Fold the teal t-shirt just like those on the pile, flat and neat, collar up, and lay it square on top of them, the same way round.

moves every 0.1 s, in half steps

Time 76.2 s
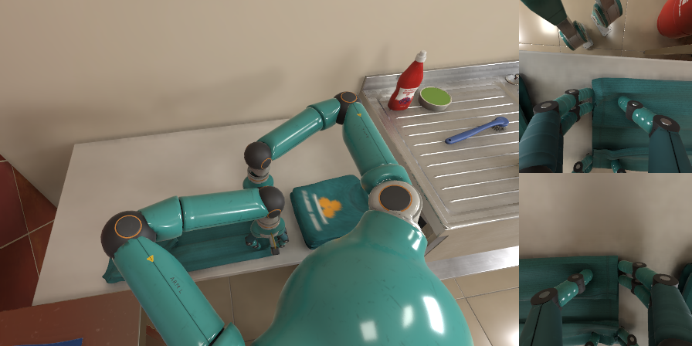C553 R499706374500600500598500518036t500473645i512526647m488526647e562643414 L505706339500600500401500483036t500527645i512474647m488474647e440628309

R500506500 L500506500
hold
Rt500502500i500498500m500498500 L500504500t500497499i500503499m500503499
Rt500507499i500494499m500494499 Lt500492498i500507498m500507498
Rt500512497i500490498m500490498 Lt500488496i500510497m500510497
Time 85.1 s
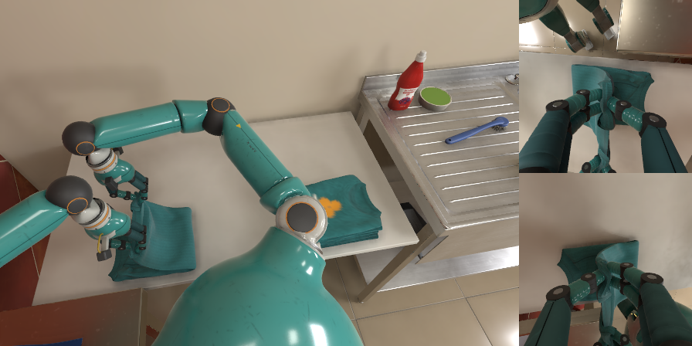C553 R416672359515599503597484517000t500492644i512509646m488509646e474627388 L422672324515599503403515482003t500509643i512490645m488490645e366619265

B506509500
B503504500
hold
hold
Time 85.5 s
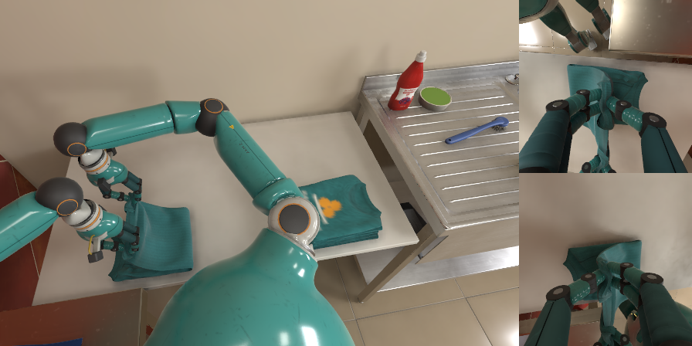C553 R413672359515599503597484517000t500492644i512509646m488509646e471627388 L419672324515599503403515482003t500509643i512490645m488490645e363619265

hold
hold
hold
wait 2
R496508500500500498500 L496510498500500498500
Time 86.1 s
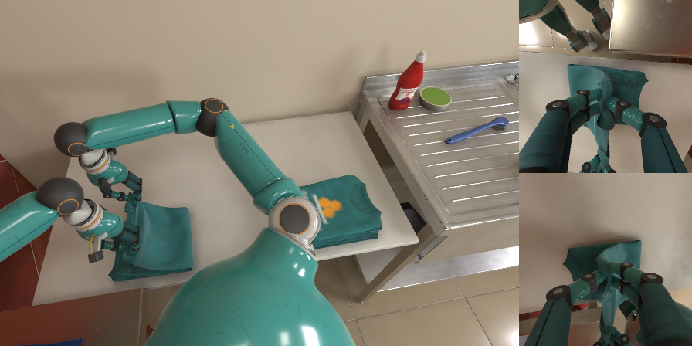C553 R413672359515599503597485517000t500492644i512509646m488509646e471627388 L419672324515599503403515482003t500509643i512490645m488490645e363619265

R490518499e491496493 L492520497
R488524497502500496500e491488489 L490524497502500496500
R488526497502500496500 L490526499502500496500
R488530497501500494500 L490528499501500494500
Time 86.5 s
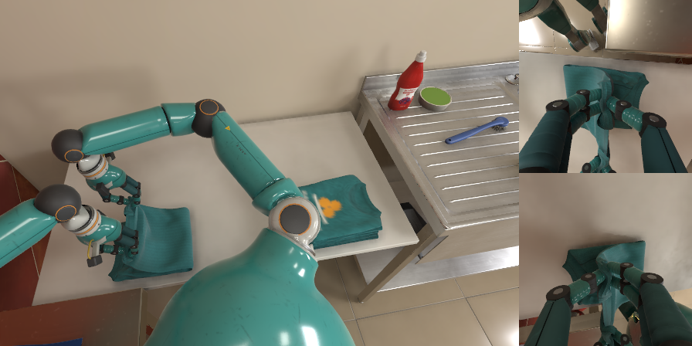C553 R411677358518598503597481517000t500492644i512509646m488509646e468627386 L417677323517598503403518482003t500509643i512490645m488490645e361623263

R486532497 L490530499501502494500
R486536497502500496500 L488534499501502494500
R486536497501500494500 L488536499501500494500
R484538498501500494500 L486538497501500494500
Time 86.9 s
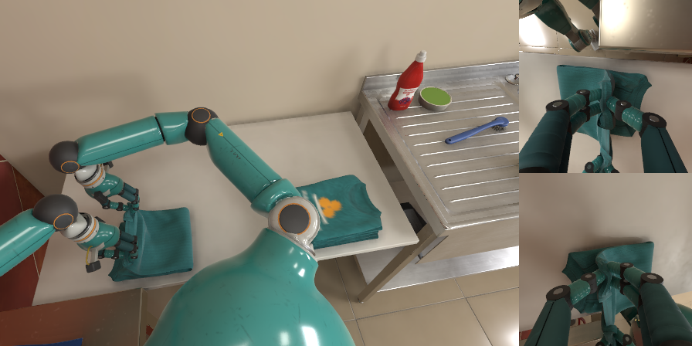C553 R408684358522597504596477517000t500492644i512509646m488509646e464631383 L415684323522597504404523483003t500509643i512490645m488490645e359628260

R484538498501500494500 L484538498501500494500
R486536499501500492500 L486536497501500494500
R488532497501500494500 L486534497501500494500e492516483
R488530497501500494500 L488530499501500494500
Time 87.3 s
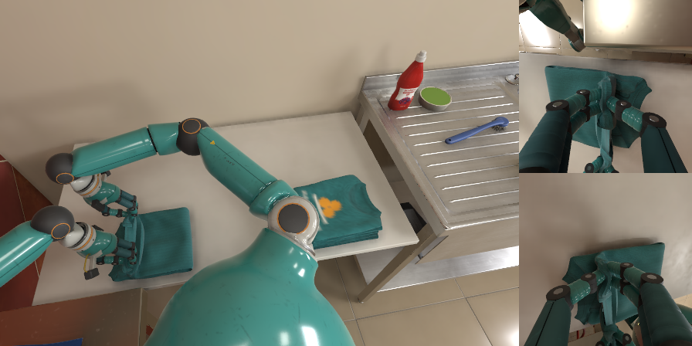C553 R405692358528596505595472517000t500492644i512509646m488509646e459636379 L411692323527596505405527484003t500509643i512490645m488490645e357633256

R490528499501500494500 L490526499501500494500
R492526499502500496500e484510485 L490526499501500494500
R494522499502500498500e489506489 L492522499502500496500
R496512498500500498500 L496512498
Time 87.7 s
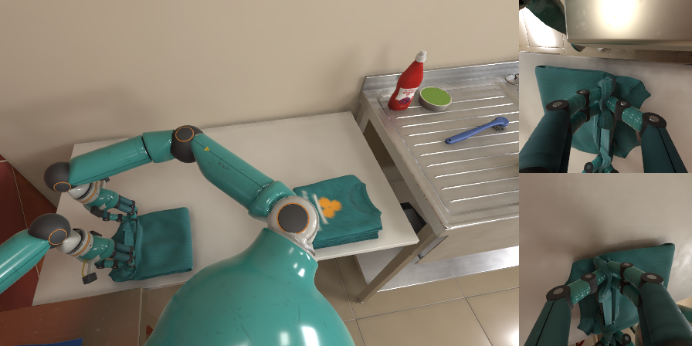C553 R403698357531595506593468516000t500492643i512509646m488509646e456638376 L409698322531595506407532484003t500509643i512490645m488490645e356637254

hold
hold
L500500500
R500498500 L500498500
R504486502500500502500 L502486500
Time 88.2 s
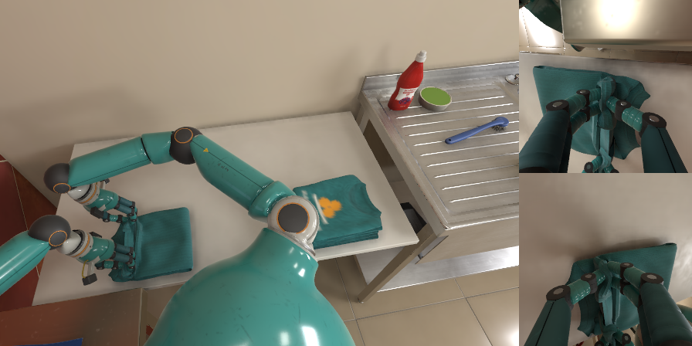C553 R403698357532595505593468516000t500492643i512509646m488509646e455639375 L409698322531595506406532484003t500509643i512490645m488490645e356637253

R506472501 L506472501
R508466501500500504500 L510466501498500502500
R510466501 L510466501498500504500
R512466501498500502500 L510466501
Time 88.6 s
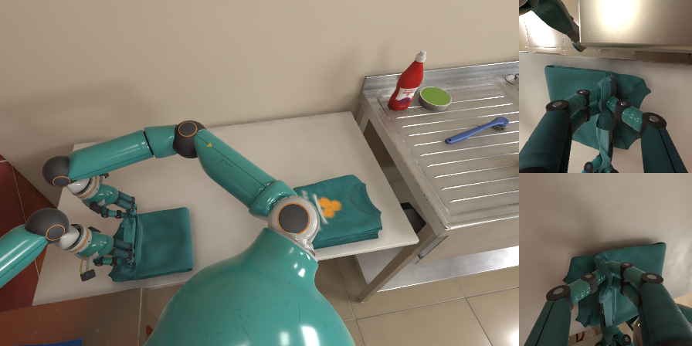C553 R404691357529595506594470516000t500492643i512509646m488509646e458635378 L411691323529595505406530484003t500509643i512490645m488490645e357634255

R514466503498500504500 L512466501498500502500
R516466502498500504500 L516464502498500504500
R518466502498500504500e522474516 L518464502498500504500e510472517
R520466502499500506500 L522462502499500506500
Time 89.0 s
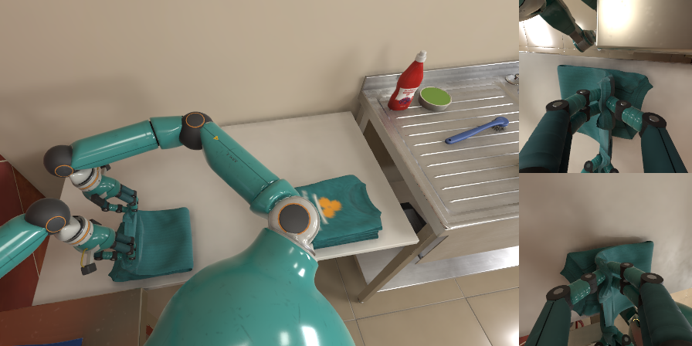C553 R408684358526596504595473517000t500492643i512509646m488509646e462630381 L414684323527596505405527484003t500509643i512490645m488490645e358629257

R524462504501500506500 L524462504499500506500
R529460505499500506500 L531462505499500506500
R533462509499500506500 L535464507499500506500
R537462508499500506500 L537464508499500506500
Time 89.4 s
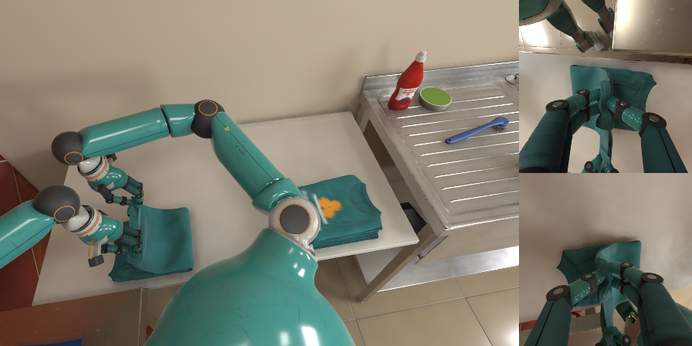C553 R414675359521598504596479517000t500492644i512509646m488509646e470626386 L421675324522598504404522483003t500509643i512490645m488490645e361623264

R539462508499500506500 L539464508499500508500
R547462507499500506500 L547466507499500508500
R555464509499500506500e559478526 L553468511499500506500e532462543
R561466510497500506500e563478526 L559468510499500506500
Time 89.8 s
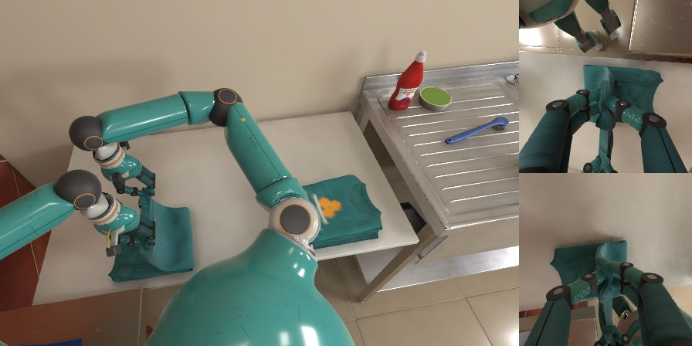C553 R424667361515599503597484517000t500492644i512509646m488509646e481621392 L430668326516599503403516483003t500509643i512490645m488490645e367615273

R561468512499500506500 L563468508499500506500i500507498
R549476511499500506500 L553474509499500506500
R531488507498500504500 L533486507501500506500
R500508500500500498500 L500506500502500500500t500492497i500507497
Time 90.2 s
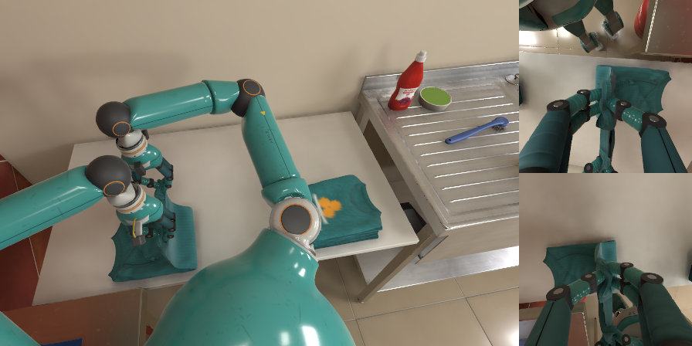C553 R435662363510599502598489518000t500492644i512509646m488509646e493619397 L442662328511599502402511483003t500509643i512490646m488490645e375609282

R474526497501502492500 L473524495501500492500
R453540493501500490500 L453538491501500490500
R447546491501500492500 L445544489501500492500
R453546491501500494500 L451544491501500492500t500491496m500508497
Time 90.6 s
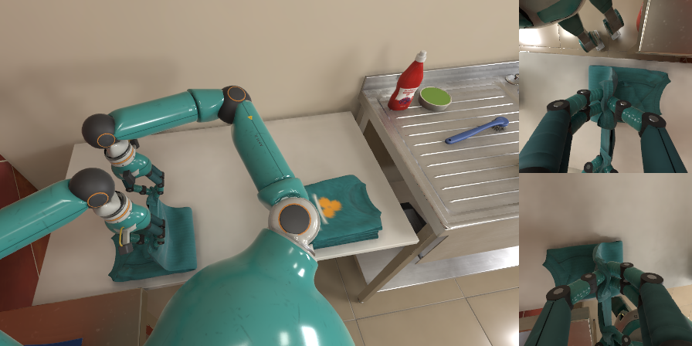C553 R426670361517599503597483517000t500492644i512509646m488509646e482623394 L433670326517599503403517483002t500509644i512490646m488490645e368616275

R461544494501500494500e456514480 L461544492501500492500
R467544495501500494500 L467542493501500494500
R469542495501500494500 L472542497501500494500i500508497
R473540493501500494500 L474540497e486522477
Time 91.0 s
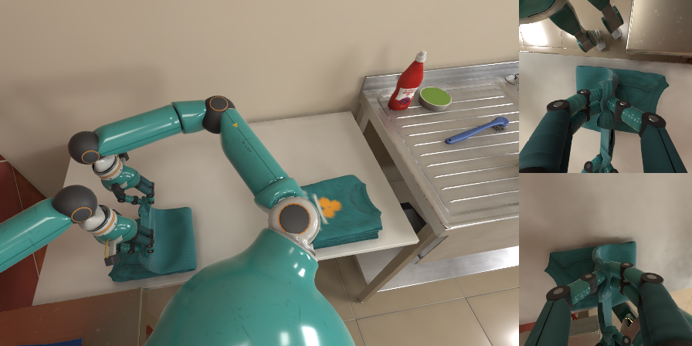C553 R419679360522597504596478517000t500492644i512509646m488509646e473628390 L426679325522597504404523483002t500509643i512490646m488490646e362625268

R473538493502500496500 L476538496502500496500
R475536494502500496500 L477536494501500494500
R480534496502500496500 L479536494501500494500
R481532496502500496500 L480534496502500496500
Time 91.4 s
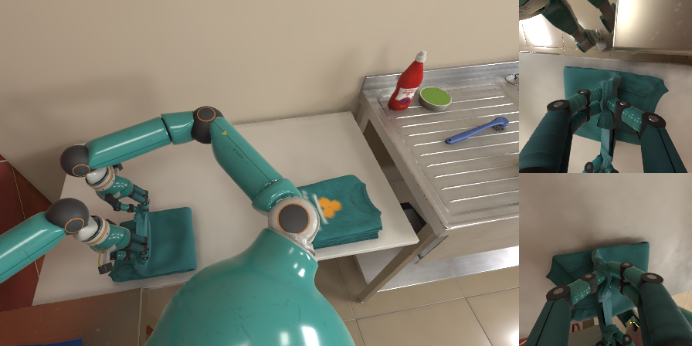C553 R414688359526596505595474517000t500492644i512509646m488509646e467632386 L420687324526596505405527483002t500509643i512490646m488490646e359630262

R481530496502500496500 L482534498502500496500
R484530498502500496500 L482532498501500494500
R484532500502500496500 L484530498499500494500
R484530500502500496500 L486530499500500496500
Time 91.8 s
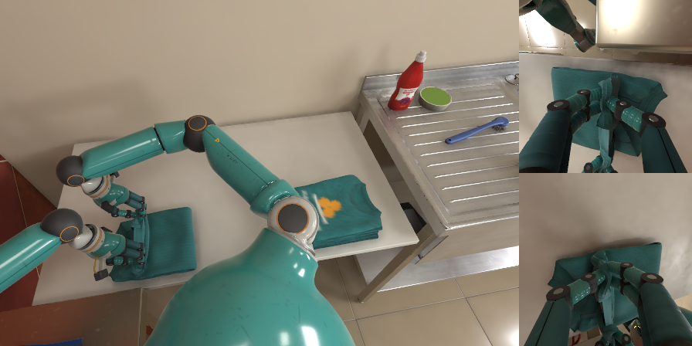C553 R410694358530595506594470516000t500492644i512509646m488509646e462637382 L417695323530595505406531484002t500509643i512490646m488490646e357635258

R486528499500500496500e484510485 L488528499502500496500
R492516499500500498500 L492516499
hold
R500500500 L500500500
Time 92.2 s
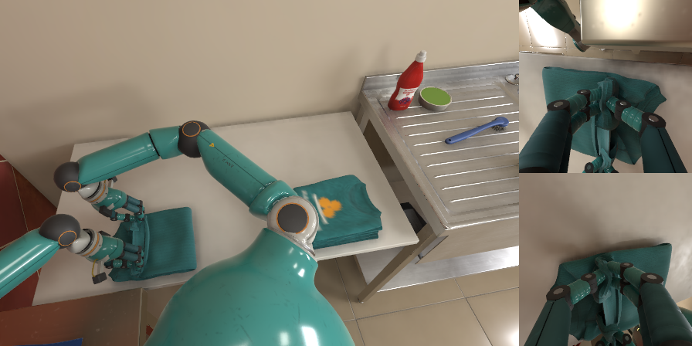C553 R408698358531595506593468516000t500492644i512509646m488509646e459638380 L415698323532594506407533484002t500509643i512490646m488490646e356638257

hold
hold
R500504502498500504500 L498506500499500506500
R500508502497500508500 L496510500497500512500
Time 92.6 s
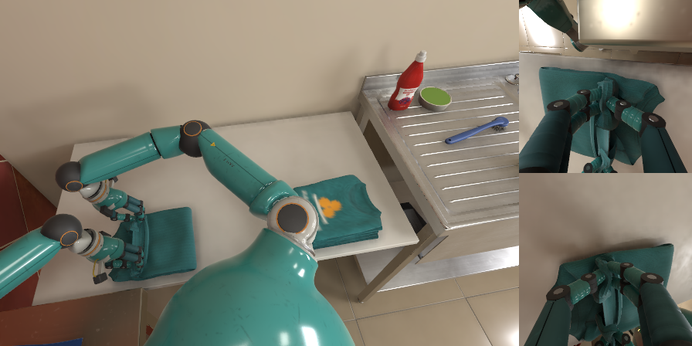C553 R408699358529595505594470516000t500492644i512509646m488509646e460638381 L414699323529596505406530484002t500509643i512490646m488490646e356638257

R500510502497500514500t500504498i500495498m500495498 L496508500498500516500t500495498i500504498m500505498e506482518
R498506500498500520500t500497501i500501500m500502500 L496504498496500519500t500503501i500498500m500499500
R496502498496500522500t500484502i500514501m500514501 L496502498496500522500t500516502i500486501m500486501
R498502498494500525500t500492502i500506501m500506501 L496502500496500524500t500508502i500494501m500494501
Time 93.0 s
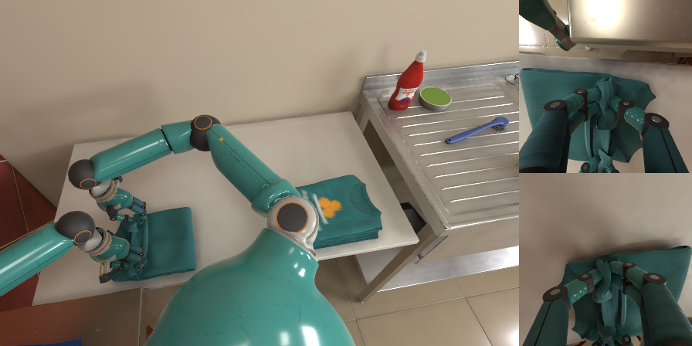C553 R407700358514599503597485517015t500483645i512516646m488516646e466638386 L413700323514599503403514483017t500517645i512483646m488483646e358634262

R494502499495500527500t500487501i500512501m500512501 L496502500494500525500t500513501i500488501m500488501
R490504499496500524500t500489500i500511500m500511500 L492502499494500525500t500510500i500490500m500490500
R481504496496500520500 L481502496496500522500i500490500
R473504495498500516500 L473504493498500518500i500493500m500494500
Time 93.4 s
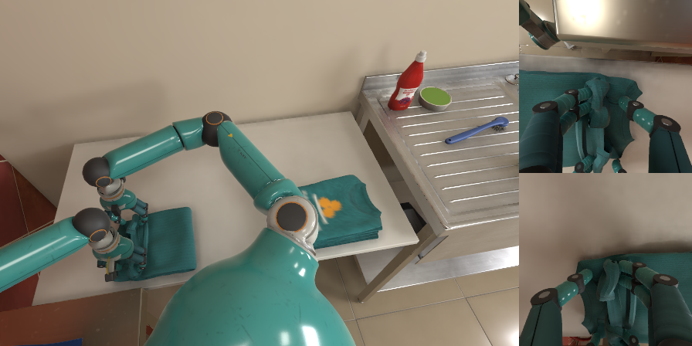C553 R402701357496600500598504517039t500471645i512527647m488527646e472640391 L409701322495600499402495483040t500529645i512472647m488473647e361630269

R469506495497500514500i500502500 L469504493497500514500i500495500m500496500
R469506495497500510500 L469504493497500510500
R472506497499500508500 L469506495499500508500i500499500
R471504495499500506500 L469506493499500506500
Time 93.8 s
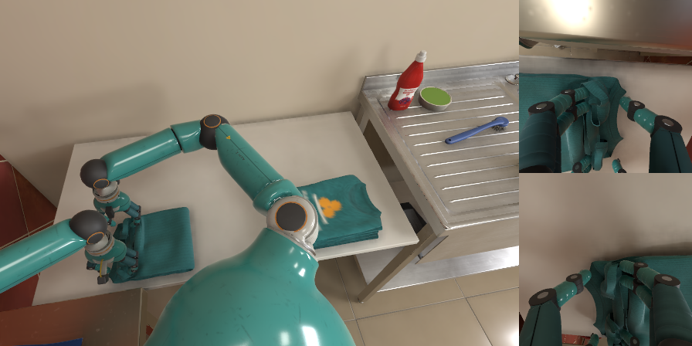C553 R397702356490599498598510517041t500471645i512528647m488528646e470642390 L403702321489599498402489483043t500529645i512469647m488470647e360630267

R469504495499500506500 L469504493499500506500i500501500
R469502495501500506500 L469502495i500502500m500501500
R472500497500500504500 L469500495500500504500
R472494497 L469498495i500502500
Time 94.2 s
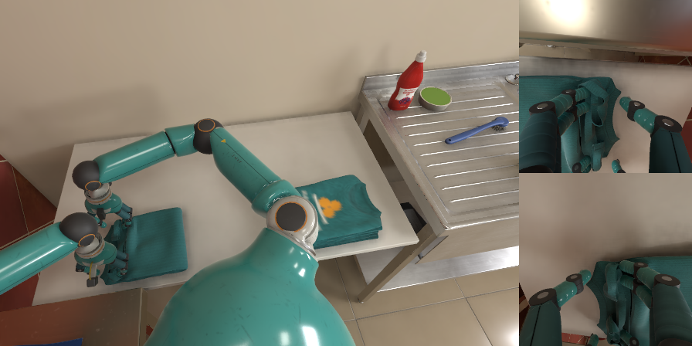C553 R390702355487599498598514517041t500471645i512528647m488528646e467643387 L396702319486599498402486483042t500529645i512470647m488471647e359630263

R474484497500500502500m500499500 L473486495i500502500m500501500
R478474496 L478470496i500502500m500501500
R486456497500500498500 L484454498500500498500m500501500e502472480
R494442499501500494500e486462483 L492442501501500494500
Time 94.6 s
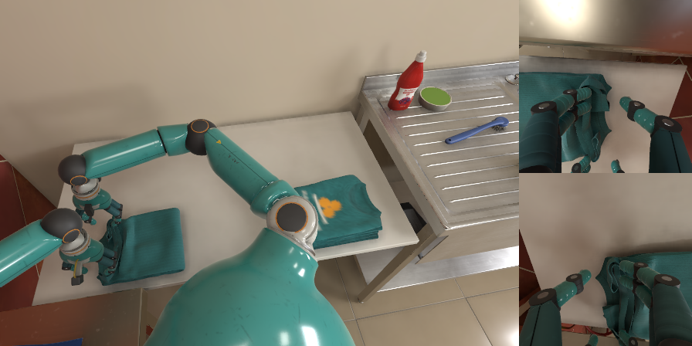C553 R386695355487599498598513517040t500471645i512528647m488528646e463640384 L391694319487599498402487483040t500529645i512472647m488472647e359627258

R504440500501500492500e493458487 L502440502501500492500
R510446501501500492500 L510446503501500492500
R510468503501500494500 L508470503
L504490502500500498500
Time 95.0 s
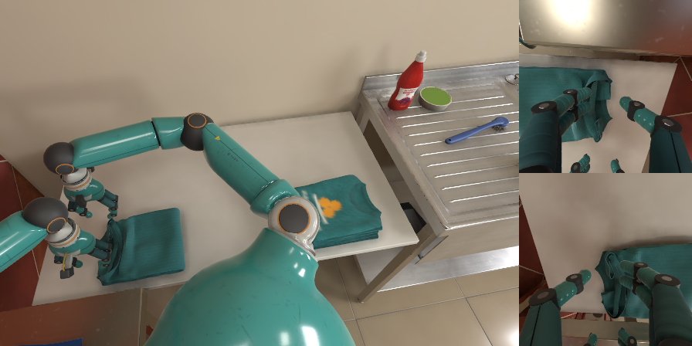C553 R388685355492600499598508517040t500471645i512528647m488528646e462633382 L393685319492600499402492483040t500529645i512472647m488472647e359622256

hold
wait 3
L500502500
hold
hold
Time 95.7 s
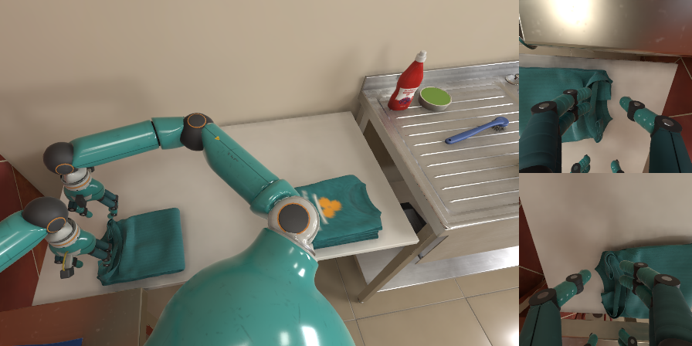C553 R388685355492600499598508517040t500471645i512528647m488528646e462633382 L393685319492600499402492483040t500529645i512472647m488472647e359622256

hold
R514500497500500498500t500499500i500502500m500502500 L517502506500500498500t500502500i500498500m500499500
R529502493500500496500t500496500i500504500m500504500 L531502513t500504500i500496500m500496500
R538504494500500496500 L538502514502500496500
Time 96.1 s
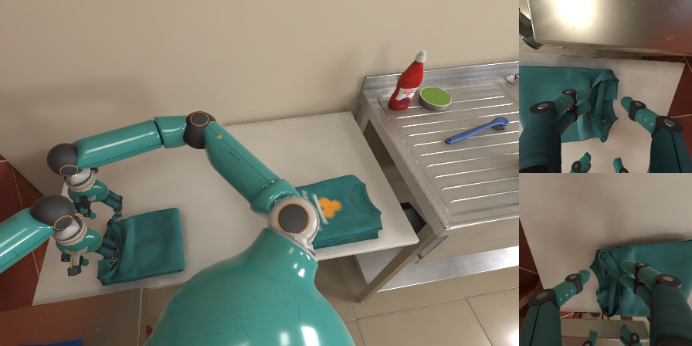C553 R392685354494600499598506517045t500469645i512530647m488530647e463633383 L397685321494600499402493483045t500532645i512470647m488470647e360623259

R540506494502500496500t500496500i500504500m500504500 L539504512t500503500i500496500m500496500
R542508494501498494500t500497500i500504500m500504500 L541506510501498494500t500503500i500496500m500496500
R544510496501498494500t500496500i500504500m500504500 L543508510501500494500t500504500i500496500m500496500
R544512498499500494500t500496500i500504500m500505500 L543512510501500494500t500505500i500496500m500496500
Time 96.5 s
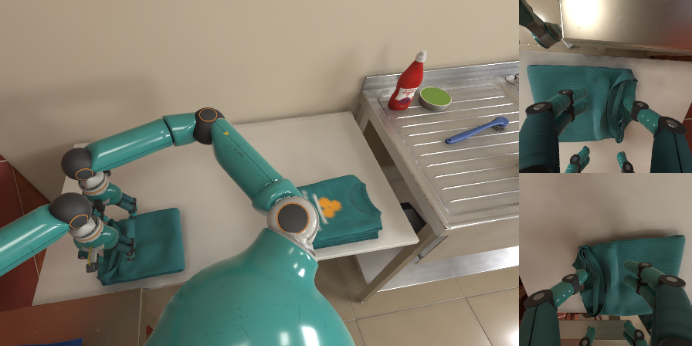C553 R401687353498600500598502518053t500464645i512534647m488534646e468634387 L407687323498600500402498483053t500535645i512466647m488465647e361623265

R542518500499500494500 L539516510501500494500i500497500e509502525
R538526502m500502500e526506520 L537526508t500502500
R535534507e524508518 L535532507
R525536506 L527536505
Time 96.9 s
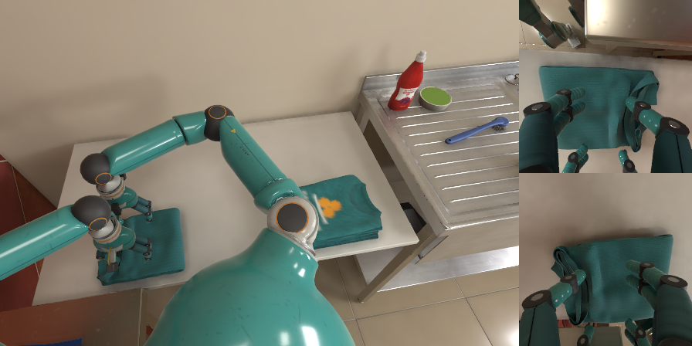C553 R409694354500600500598500518057t500462645i512536647m488537646e473635391 L415693325500600500402500482057t500538645i512464647m488464647e363625271

R514538503 L516536502
R506536501 L508534499
R500528500 L502530500
R498516498 L500516500
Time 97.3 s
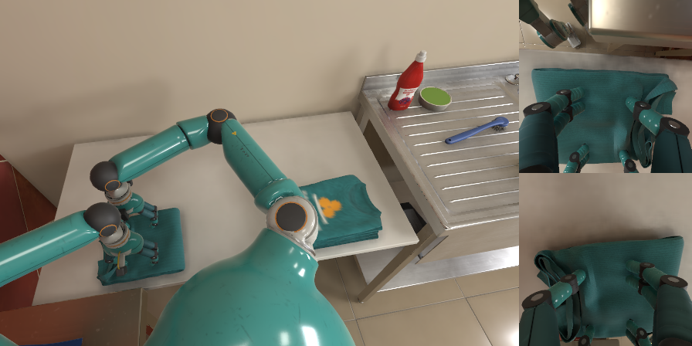C553 R411701354500600500598500518057t500462645i512536647m488537646e475639393 L417700325500600500402500482057t500538645i512464647m488464647e363629274

hold
L500500500
R500500500
hold
R500502500 L500502500
hold
R500504500 L500502500
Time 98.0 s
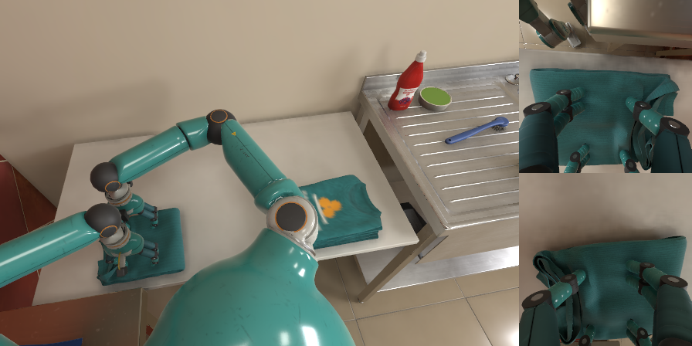C553 R410701354500600500598500518057t500462645i512536647m488537646e474640393 L417700325500600500402500482057t500538645i512464647m488464647e363629274

L500502500
R500502500 L500504500
R500502500
R500504500 L500502500
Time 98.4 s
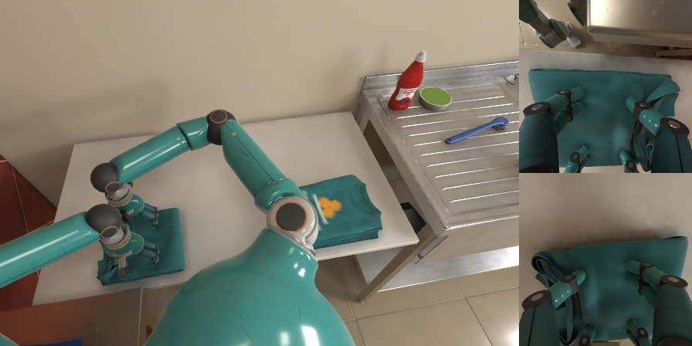C553 R410702354500600500598500518057t500462645i512536647m488537646e474640393 L417701325500600500402500482057t500538645i512464647m488464647e363630274

R500504500t500496500i500504500m500504500 L500502500t500504500i500495500m500496500
R496504498t500495500i500505500 L496502498m500495500
R492502499t500496500i500504500 L492502499m500496500
R492502499t500494500i500506500m500506500 L490504499t500506500i500494500m500494500
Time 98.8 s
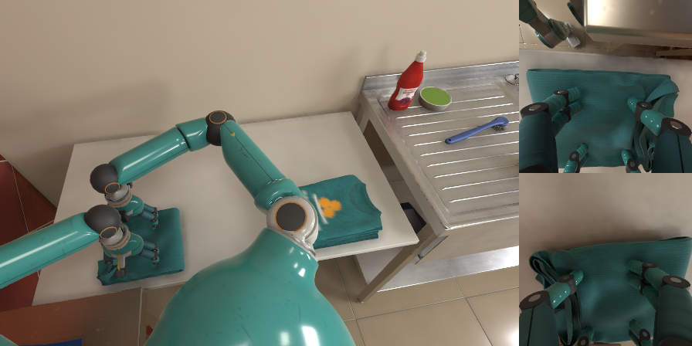C553 R410702354500600500598500518065t500458645i512540647m488540646e474641392 L416701325500600500402500483064t500541645i512460647m488460647e363630274

R492502497t500496500i500504500m500504500 L490504499t500505500i500496500m500496500
R490504497t500492500i500508500m500508500 L490502499t500511500i500492500m500492500
R490504499t500497500i500504500m500504500 L490502497t500507500i500497500m500497500
R492502499t500491500i500509500m500509500 L490502497t500511500i500492500m500491500
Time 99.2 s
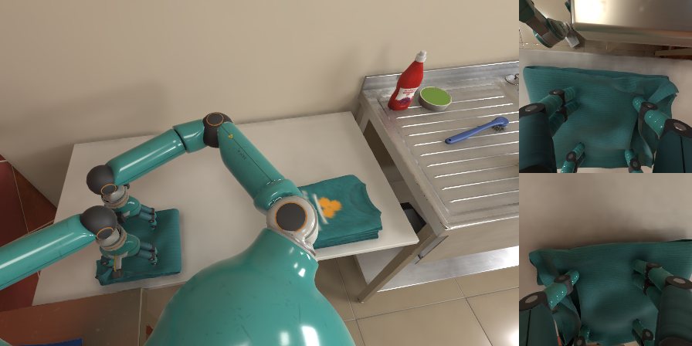C553 R407703353500600500598500518078t500452645i512547647m488546647e472641391 L414702325500600500402500482080t500550645i512453647m488453647e362631272

R492502499t500497500i500504500m500504500 L492502499t500503500i500496500m500496500
R490502499t500491500i500511500m500512500 L492502499t500507500i500490500m500490500
R490504499t500497500i500505500m500506500 L490504499t500501500i500497500m500497500
R490504499t500490500i500513499m500514499 L490504499t500509500i500491500m500491500
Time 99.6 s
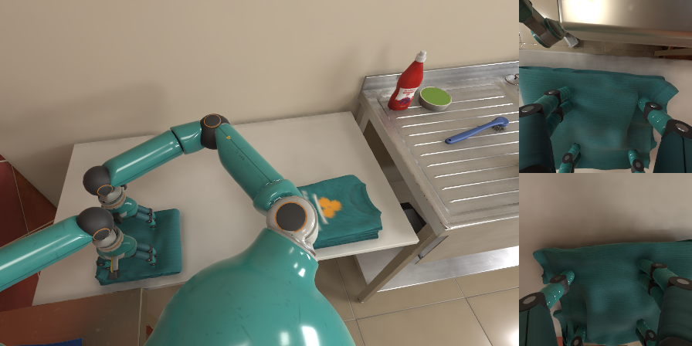C553 R405703353500600500598500518094t500445646i512555647m488556647e470642390 L411702324500600500402500483094t500556646i512445647m488445647e361631271

R492502499t500497500i500506499m500506499 L492502499t500502500i500498500m500498500
R492500499t500490500i500513499m500514499 L492502499t500510500i500490500m500491500
R492502497t500497500i500506499m500506499 L490502499t500502500i500497500m500498500
R490502497t500490499i500513498m500513498 L490502497t500509500i500490500m500490500
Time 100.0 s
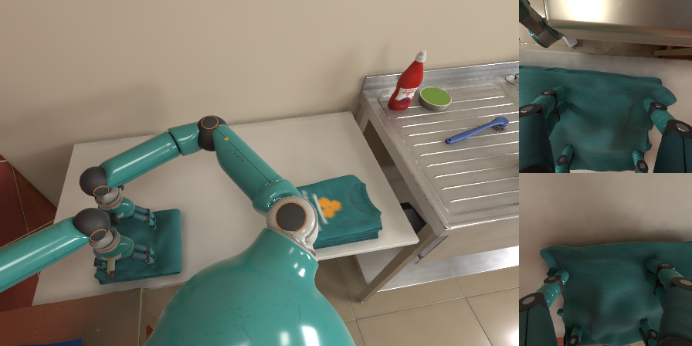C553 R403704352500600500598500518114t500436646i512567646m488567646e469642389 L409703324500600500402500483109t500564646i512438647m488438647e361631269

R490502499t500497500i500506499m500506499 L492502497t500502500i500498500m500497500
R492502499t500493501i500513498m500512498 L492502499t500509499i500491499m500490499
R492502499t500495501m500509499 L492502499t500505500i500492499m500492499
Rt500493500 L494504499t500506500m500492499
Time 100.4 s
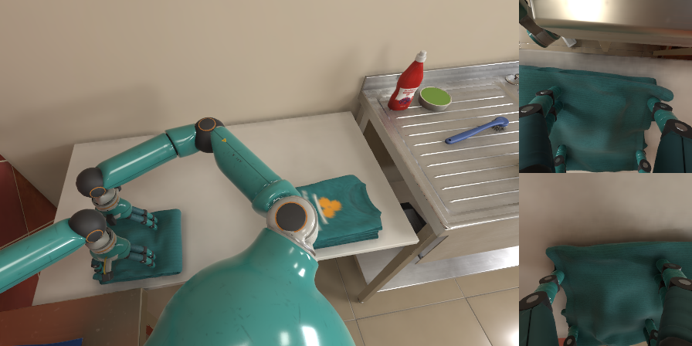C553 R401704352500600500598500518126t500429646i512581644m488581644e467642388 L407703324500600500402500482126t500572645i512429647m488428646e360632267

Rt500496499i500498501m500501500 Lt500504500m500495500
R500502500i500493502m500497501 L500502500
Ri500493503m500496502 Lt500501500
Ri500495502m500495502 L500502500m500501500
Ri500496502m500495502
